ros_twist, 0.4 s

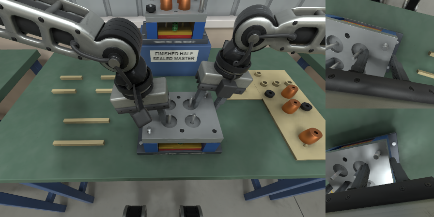R 386 -122 95, 0 16 -99, 1 -99 -16, 49. L 328 29 96, 0 -17 -99, -1 99 -17, 49. Base. Head 0 52. Camera 116 0 421, 62 0 -79, 0 -100 0

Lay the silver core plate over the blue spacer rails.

right_twist: {linear: {x: -0.002, y: 0.000, z: -0.008}, angular: {x: 0.00, y: 0.00, z: 0.00}}
right_gripper: {position: 0.039}
left_twist: {linear: {x: 0.000, y: 0.001, z: -0.007}, angular: {x: 0.00, y: 0.00, z: 0.00}}
left_gripper: {position: 0.039}
cmd_vel: {linear: {x: 0.000, y: 0.000}, angular: {z: 0.000}}
head: {pan: 0.00, tilt: 0.00}
